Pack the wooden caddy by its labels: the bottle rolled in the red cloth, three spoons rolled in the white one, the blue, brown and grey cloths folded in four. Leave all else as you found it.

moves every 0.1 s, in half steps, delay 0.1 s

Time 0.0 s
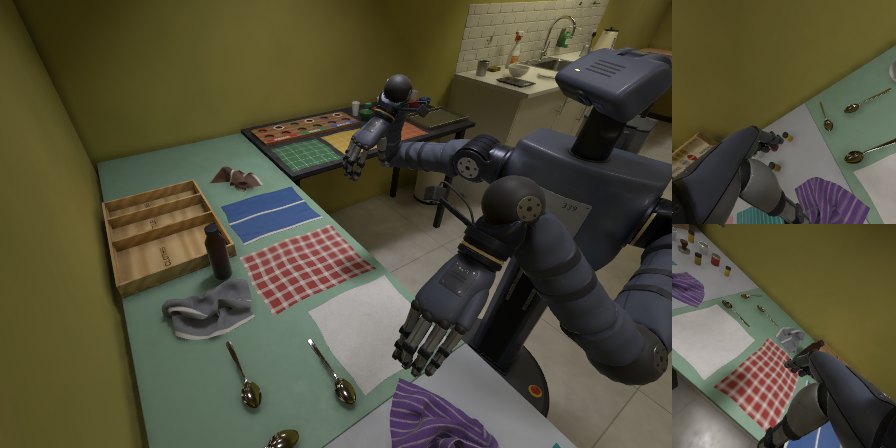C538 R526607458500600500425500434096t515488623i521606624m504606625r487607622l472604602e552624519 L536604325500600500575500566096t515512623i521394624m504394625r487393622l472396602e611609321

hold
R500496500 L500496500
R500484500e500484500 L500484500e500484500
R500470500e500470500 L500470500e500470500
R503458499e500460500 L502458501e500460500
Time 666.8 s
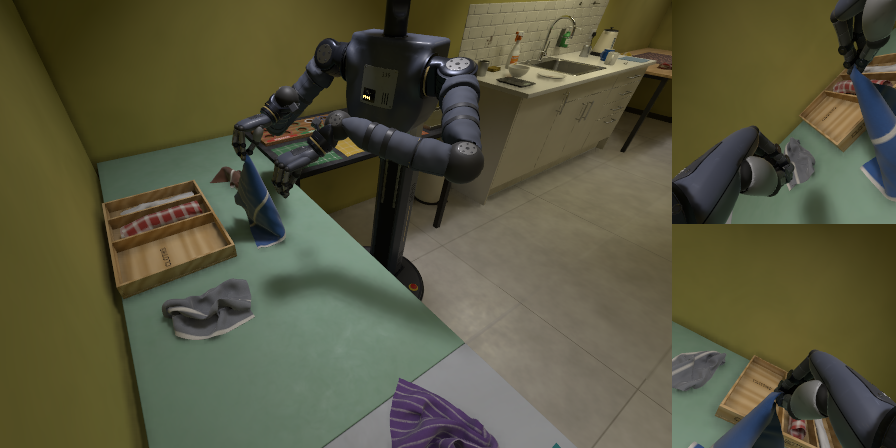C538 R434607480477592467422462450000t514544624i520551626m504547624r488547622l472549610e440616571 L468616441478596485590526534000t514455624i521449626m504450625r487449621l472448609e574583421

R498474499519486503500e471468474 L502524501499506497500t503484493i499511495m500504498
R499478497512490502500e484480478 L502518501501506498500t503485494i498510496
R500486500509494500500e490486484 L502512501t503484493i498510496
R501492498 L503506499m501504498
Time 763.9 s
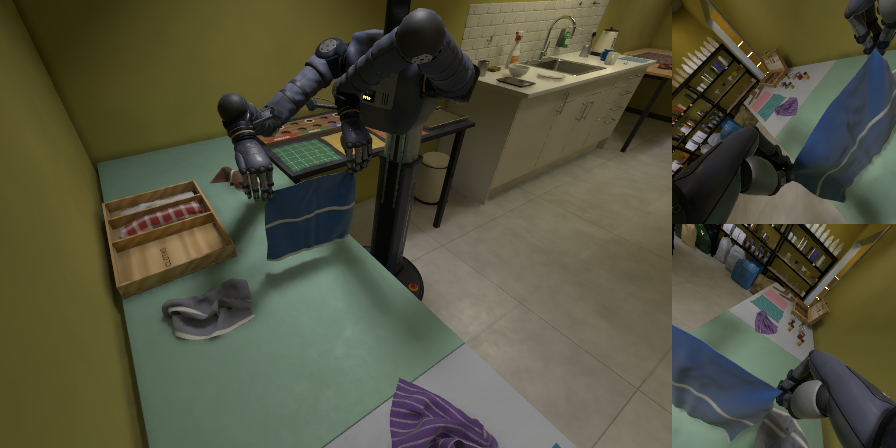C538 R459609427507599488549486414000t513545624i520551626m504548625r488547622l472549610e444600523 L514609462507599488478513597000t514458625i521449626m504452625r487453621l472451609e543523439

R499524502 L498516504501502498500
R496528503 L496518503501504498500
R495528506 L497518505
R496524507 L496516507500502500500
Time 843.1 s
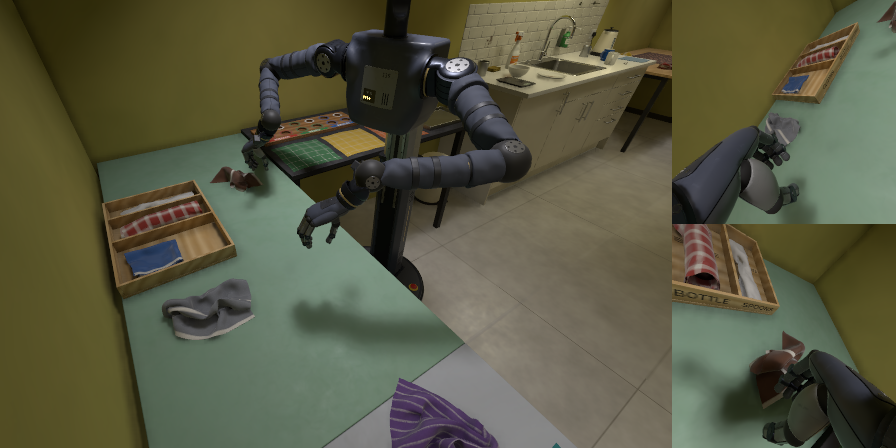C538 R423658552512599508404509527038t515503624i521556626m504556626r488556622l472580610e436581617 L492634415493600496600508505034t515478624i521429625m504429625r487428622l472427609e599581420

R491536513
R491536509501502498500l500499500
R491534504
R490532502
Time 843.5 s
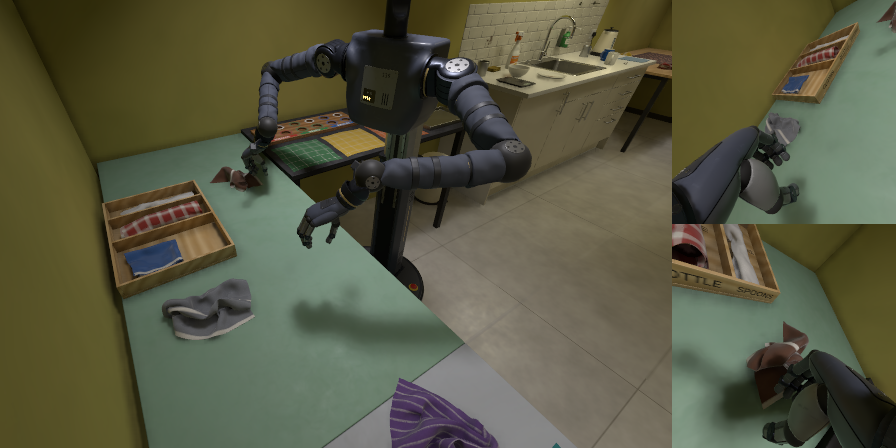C538 R421665554515598509405512530038t515503624i521556626m504556626r488556622l472578610e438585617 L492634415493600496600508505034t515478624i521429625m504429625r487428622l472427609e599581420

R491526500l500499499
R494516499
R498508499l500499500
hold
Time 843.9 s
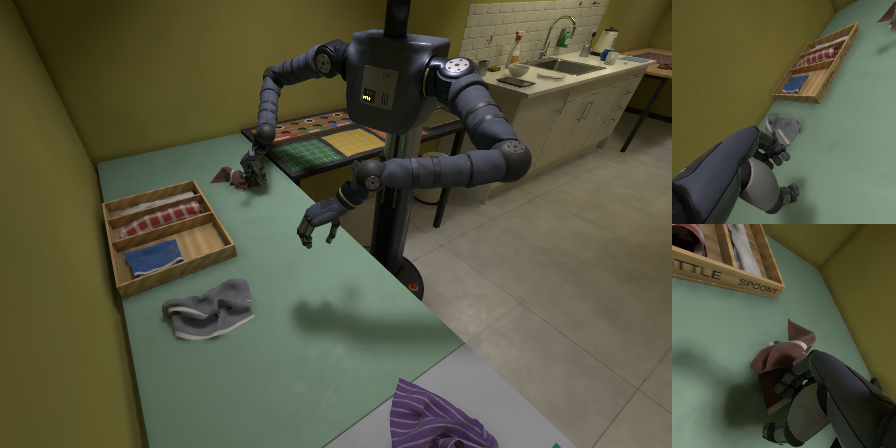C538 R419671554515598509405512530038t515503624i521556626m504556626r488556622l472577609e439588617 L492634415493600496600508505034t515478624i521429625m504429625r487428622l472427609e599581420

R500500500
hold
hold
R501500503499504502500
R502500505500510504500
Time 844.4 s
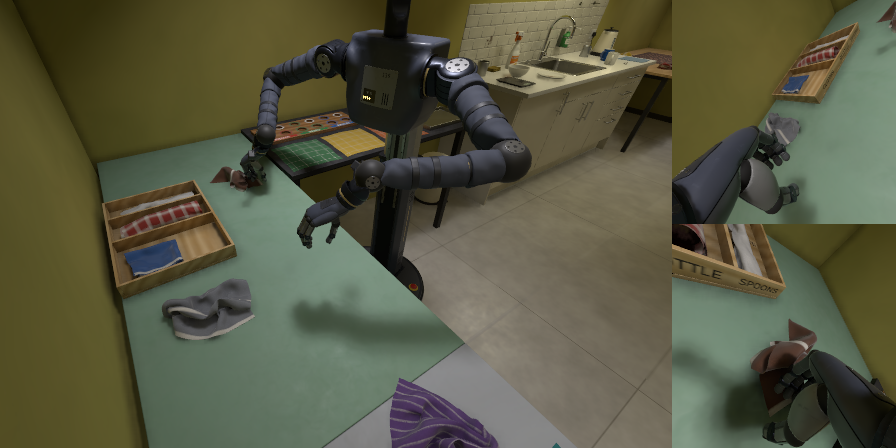C538 R419671555514599508406510532038t515503624i521556626m504556626r488556622l472577610e439588617 L492634415493600496600508505034t515478624i521429625m504429625r487428622l472427609e599581420

R505502507500514504500
R507504508500518504500
R505506507499520506500
R503508506501520507500
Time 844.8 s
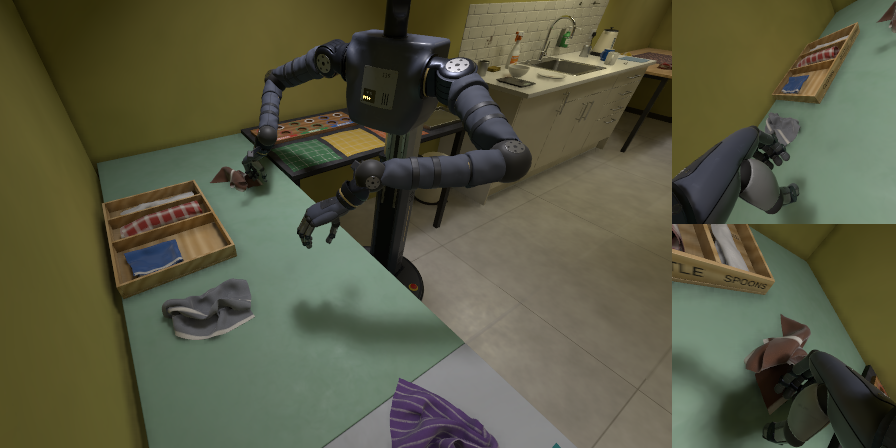C538 R420671556511599507410507543038t515503624i521556626m504556626r488556622l472577610e440591617 L492634415493600496600508505034t515478624i521429625m504429625r487428622l472427609e599581420

R503510504502518505500
R502512501500512504500
R500512500499506502500
R500512500
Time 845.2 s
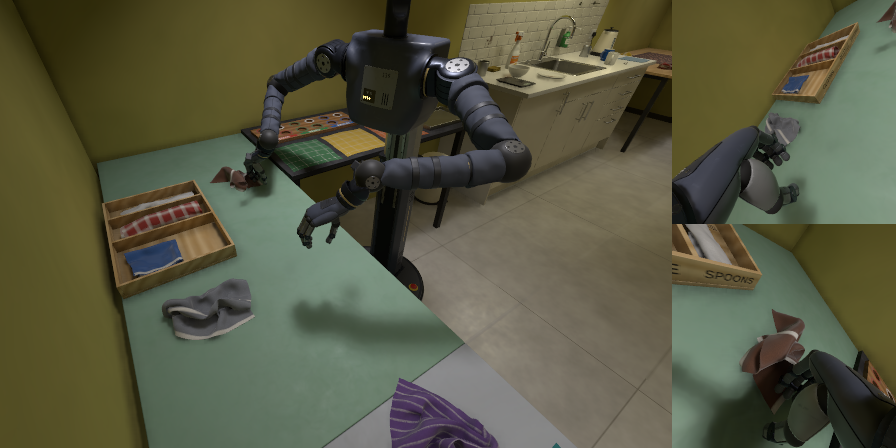C538 R420674557509599506415505552038t515503624i521556626m504556626r488556622l472577610e442596616 L492634415493600496600508505034t515478624i521429625m504429625r487428622l472427609e599581420

R500510500
R500508500
hold
hold
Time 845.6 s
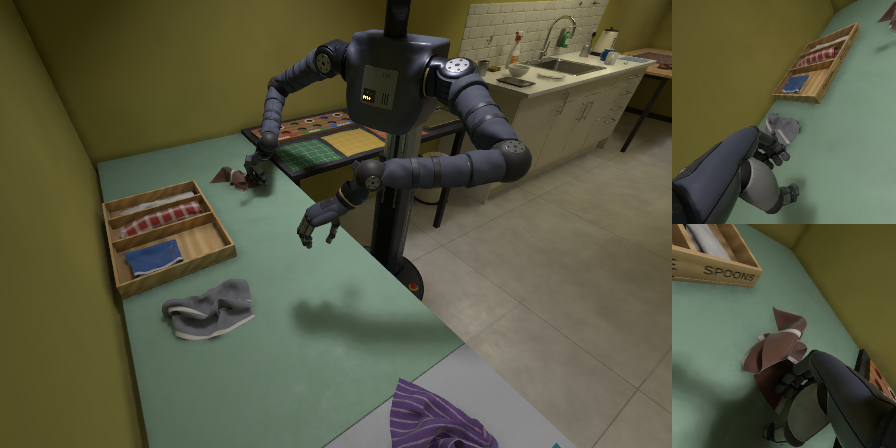C538 R420675557509599506415504552038t515503624i521555625m504556626r488556622l472577610e443597615 L492634415493600496600508505034t515478624i521429625m504429625r487428622l472427609e599581420

hold
hold
R502504501
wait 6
R503502495
R506504488500498500500
R512504477
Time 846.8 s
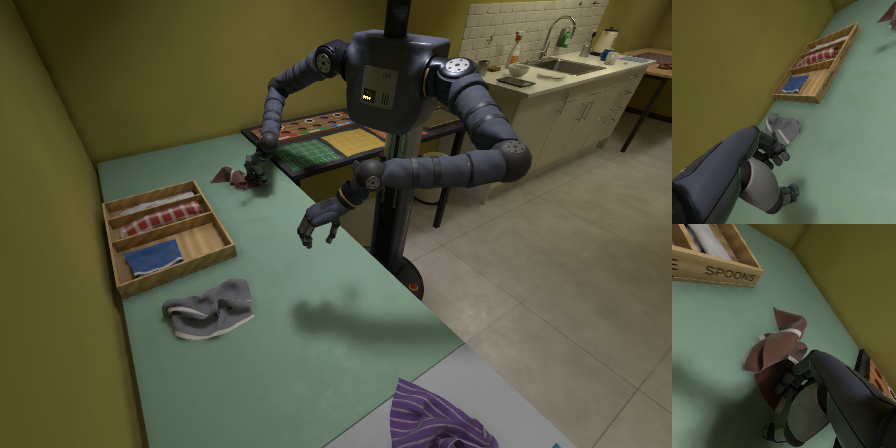C538 R421675555508599506414504551037t515503624i521555625m504556626r488556622l472577610e443598615 L492634415493600496600508505034t515478624i521429625m504429625r487428622l472427609e599581420

R517504468500496500500
R520504461499496497500
R521504459499496497500
R519504460500496500500
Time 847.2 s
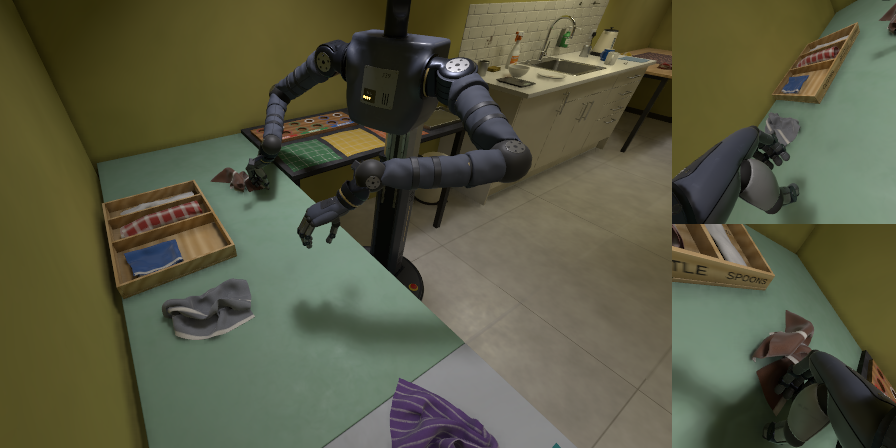C538 R424675548509599506413505549037t515503624i521555625m504556626r488556622l472577610e444605610 L492634415493600496600508505034t515478624i521429625m504429625r487428622l472427609e599581420

R519504460500496500500
R520504461499496497500
R523504460499496497500
R521504459500494500500
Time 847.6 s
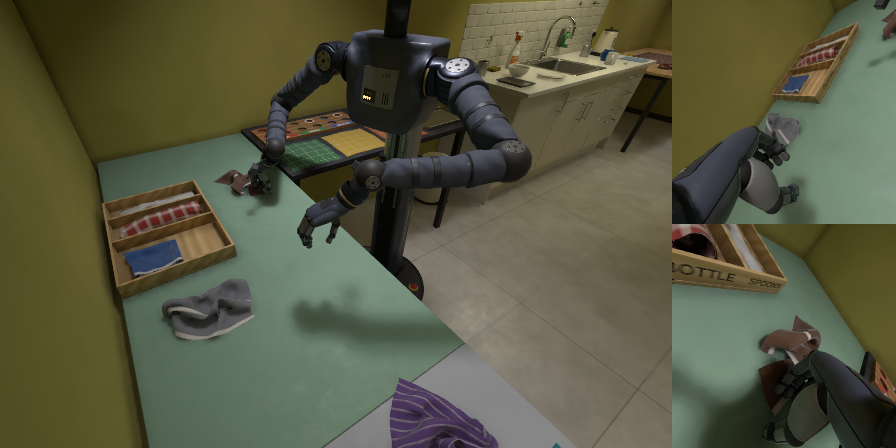C538 R429675539509599506412505547037t515503624i521555625m504556626r488556622l472577610e446611604 L492634415493600496600508505034t515478624i521429625m504429625r487428622l472427609e599581420

R521504459500492500500
R520504461499492497500
R520504461499494497500
R523504460498492499500
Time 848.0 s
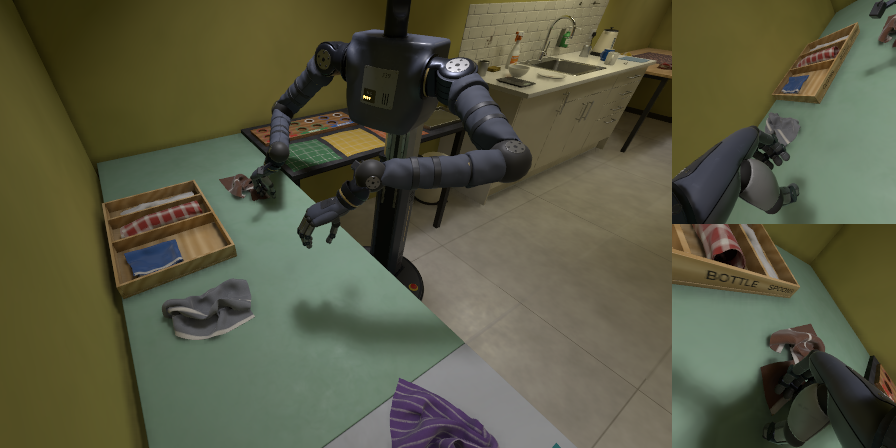C538 R434675529509599506409506542037t515503624i521555625m504556626r488556622l472577610e448617597 L492634415493600496600508505034t515478624i521429625m504429625r487428622l472427609e599581420

R523504460498492499500
R520504461501492498500
R520504461501492498500
R523506460498494499500
